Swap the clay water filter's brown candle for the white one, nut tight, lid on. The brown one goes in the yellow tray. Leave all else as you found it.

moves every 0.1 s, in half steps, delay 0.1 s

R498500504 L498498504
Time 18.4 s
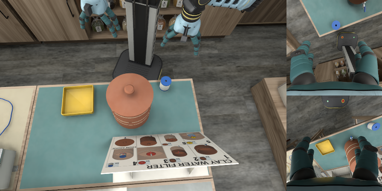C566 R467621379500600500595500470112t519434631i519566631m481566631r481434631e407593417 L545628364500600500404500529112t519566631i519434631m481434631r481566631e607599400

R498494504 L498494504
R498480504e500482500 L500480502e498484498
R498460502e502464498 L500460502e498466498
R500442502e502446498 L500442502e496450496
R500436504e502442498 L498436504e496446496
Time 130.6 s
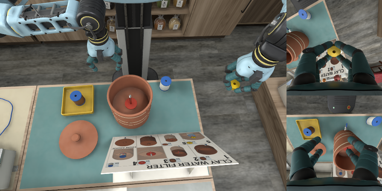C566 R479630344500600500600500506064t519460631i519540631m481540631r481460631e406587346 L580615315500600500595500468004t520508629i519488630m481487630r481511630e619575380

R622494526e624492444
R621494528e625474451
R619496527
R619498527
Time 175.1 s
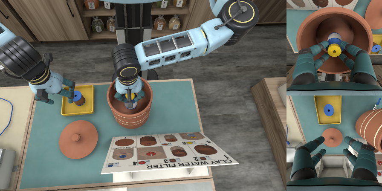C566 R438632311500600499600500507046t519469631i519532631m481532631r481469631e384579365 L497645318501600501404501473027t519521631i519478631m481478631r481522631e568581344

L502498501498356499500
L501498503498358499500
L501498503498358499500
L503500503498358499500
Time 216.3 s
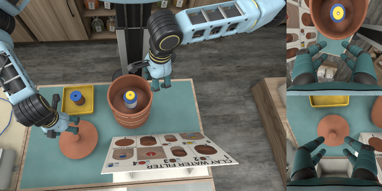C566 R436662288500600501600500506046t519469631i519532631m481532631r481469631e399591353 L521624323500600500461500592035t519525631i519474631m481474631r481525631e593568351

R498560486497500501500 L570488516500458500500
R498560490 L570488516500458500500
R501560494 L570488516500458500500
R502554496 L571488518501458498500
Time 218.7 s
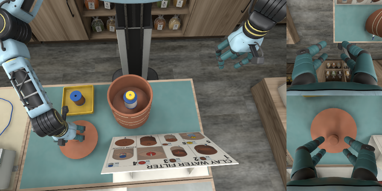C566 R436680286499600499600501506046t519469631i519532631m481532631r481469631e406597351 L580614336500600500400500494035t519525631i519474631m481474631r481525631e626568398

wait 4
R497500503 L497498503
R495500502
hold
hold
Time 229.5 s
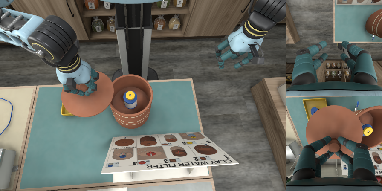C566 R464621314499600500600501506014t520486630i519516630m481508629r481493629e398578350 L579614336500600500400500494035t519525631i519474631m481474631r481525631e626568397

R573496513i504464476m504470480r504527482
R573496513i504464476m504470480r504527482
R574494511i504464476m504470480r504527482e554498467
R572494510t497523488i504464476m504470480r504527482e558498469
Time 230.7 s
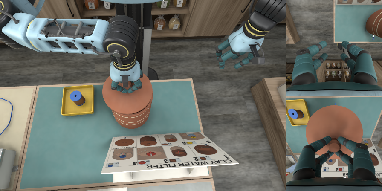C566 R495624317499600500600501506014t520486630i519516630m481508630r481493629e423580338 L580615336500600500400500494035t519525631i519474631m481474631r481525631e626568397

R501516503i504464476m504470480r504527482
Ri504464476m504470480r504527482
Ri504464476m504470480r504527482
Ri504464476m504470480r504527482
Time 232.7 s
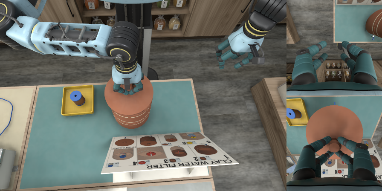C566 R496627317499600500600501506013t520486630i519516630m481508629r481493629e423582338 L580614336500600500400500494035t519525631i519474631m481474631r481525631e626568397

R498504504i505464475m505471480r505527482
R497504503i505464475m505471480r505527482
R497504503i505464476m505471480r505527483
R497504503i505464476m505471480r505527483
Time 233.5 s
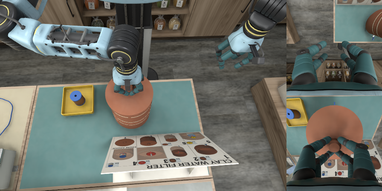C566 R496630317499600500600501506013t519486630i519515629m481508629r481493629e423583338 L580614336500600500400500494035t519525631i519474631m481474631r481525631e626568397

R497502503i505464475m505471480r505527482
R497502501i505464475m505471480r505527482
R497502503i505464475m505471480r505527482
R497502503i505464475m505471480r505527482
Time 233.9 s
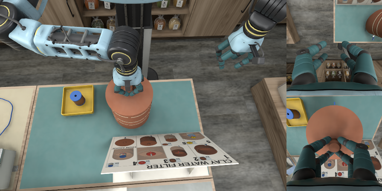C566 R496631317499600500600501506013t519486630i519516629m481508630r481493629e423583338 L580614336500600500400500494035t519525631i519474631m481474631r481525631e626568397

R497502503i505464475m505471480r505527482
R497502503i505464475m505471480r505527482
R497502503i505464475m505470480r505526483
R497502503i505464475m505470480r505526483
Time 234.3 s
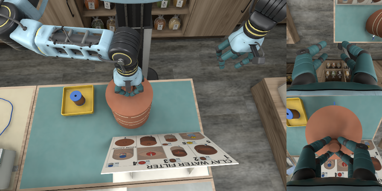C566 R496631317499600500600501506014t519486630i519516629m481508630r481493629e423584338 L580615336500600500400500494035t519525631i519474631m481474631r481525631e626568397

R497502503i505464475m505471480r505527483
R497500501i505464475m505471480r506527482
R497502503i505464475m505471480r506527483
Ri505464475m505471480r506527483
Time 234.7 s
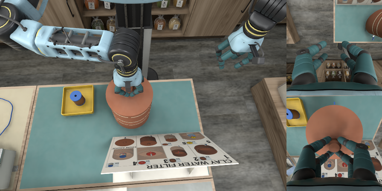C566 R496632317499600500600501506013t519486630i519515629m481508630r481493629e423584338 L580614336500600500400500494035t519525631i519474631m481474631r481525631e626568397

R497504503i505464475m505471480r506527482
R497506503i505464475m505471480r506527482
Ri505464475m505471480r506527483
R497496501i505464475m506471480r506526483
Ri505464475m506471480r506526483
Ri505464475m506471480r506527483
Ri505464475m506471480r506527483
R497496503i505464475m506471480r506527483
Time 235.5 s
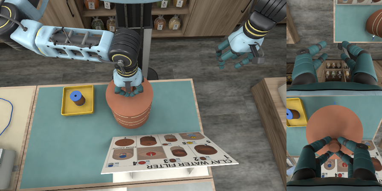C566 R496632317499600500600501506013t519486630i519515629m481508630r481493629e423584338 L580614336500600500400500494035t519525631i519474631m481474631r481525631e626568397

Ri505464475m506471480r506527483
R497500503t498517492i502473485m502478488r503520489
Rt499505498i501491497m501493497r501506497
Rt500499500i500501500m500501500r500499500
Rt499497500i500503500m500503500r500497500
Rt499495500i500504500m500506500r500494500
Rt499483500i500517500m500522500r500476500
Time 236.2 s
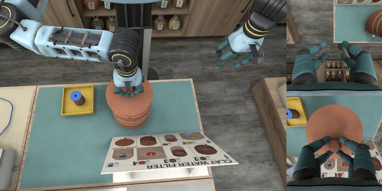C566 R496632317499600500600501506023t520481630i519520630m481512630r481491629e423584338 L580615336500600500400500494035t519525631i519474631m481474631r481525631e626568397

Rt499482500i500519500m500524500r500472501
Rt499490500i500512500m500515500r500480500
Rt499499500i500501500m500505500r500494500
Ri500496501r500501501
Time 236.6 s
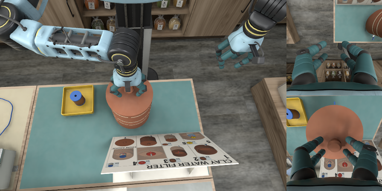C566 R496632317499600500600501506052t519467631i519535630m481532630r481466630e423584338 L580614336500600500400500494035t519525631i519474631m481474631r481525631e626568397

Rm500499501
hold
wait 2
R497488503i500501500m500501500r500499500
R497478503t500498501i500503500m500503500r500497500
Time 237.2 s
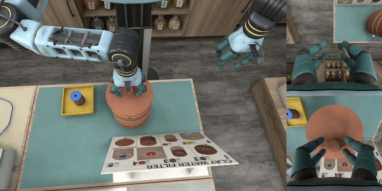C566 R496632317499600500600501506047t518468631i519531631m481531631r481468631e423584338 L580614336500600500400500494035t519525631i519474631m481474631r481525631e626568397

R497460503
R497446503t500495500i500505500m500505500r500495500
R494428504
R484418506t500495500i500506500m500505500r500495500e491456496
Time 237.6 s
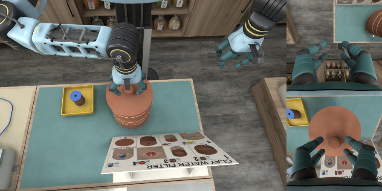C566 R495626317499600500600501506054t518464631i519535631m481535631r481465631e423581338 L580614336500600500400500494035t519525631i519474631m481474631r481525631e626568397

R466418511m500504500r500496500e473446501
R446426518t500495500i500506500m500506500r500494500e449440510
R427444522501500498500e434454521
R413460527t500495500i500506500m500506500r500494500e425470530
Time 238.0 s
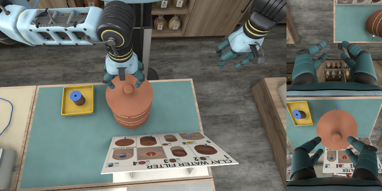C566 R490614319500600499600500506065t518459631i519541631m481540631r481459631e416573339 L580615336500600500400500494035t519525631i519474631m481474631r481525631e626568397

R406470528t500496500e417482538
R406476530t500494500i500506500m500506500r500494500
R406478530
R406478528t500495500i500505500m500505500r500495500
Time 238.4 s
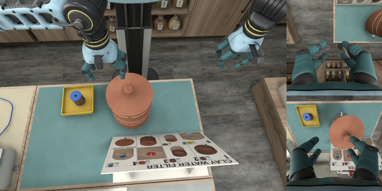C566 R476609323501600499600499506077t518453631i519546631m481546631r481454631e403570346 L580614336500600500400500494035t519525631i519474631m481474631r481525631e626568397

R414480525
R424484523t500497500i500503500m500503500r500497500
R439486519
R456490515
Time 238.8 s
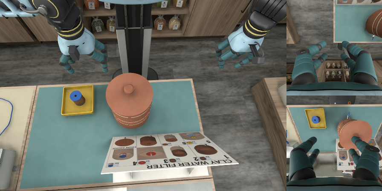C566 R463606326501600499600499506085t518449631i519550631m481550631r481450631e393570353 L580614336500600500400500494035t519525631i519474631m481474631r481525631e626568397

R472492509
hold
R494498504
hold
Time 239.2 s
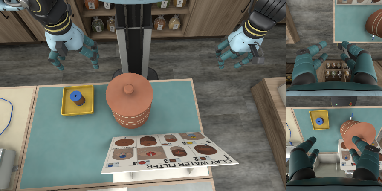C566 R459604328501600500600499506086t518448631i519551631m481551632r481449631e391570356 L580614336500600500400500494035t519525631i519474631m481474631r481525631e625568397

hold
hold
hold
R501500503
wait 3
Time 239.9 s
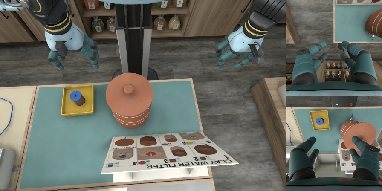C566 R459605328500600500600500506086t518448631i519551631m481551632r481449631e391570356 L580614336500600500400500494035t519525631i519474631m481474631r481525631e625568397

R499500502
hold
hold
hold
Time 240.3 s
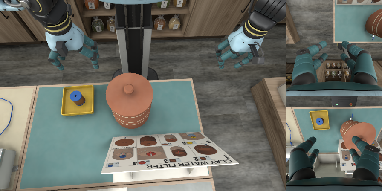C566 R459605328500600500600500506086t518448631i519551631m481551632r481449631e391570356 L580614336500600500400500494035t519525631i519474631m481474631r481525631e625568397

hold
hold
hold
hold
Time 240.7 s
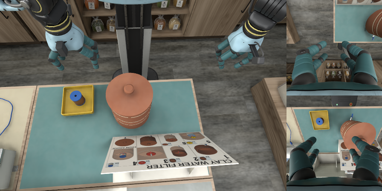C566 R459605328500600500600500506086t518448631i519551631m481551632r481449631e391570356 L580614336500600500400500494035t519525631i519474631m481474631r481525631e625568397

done
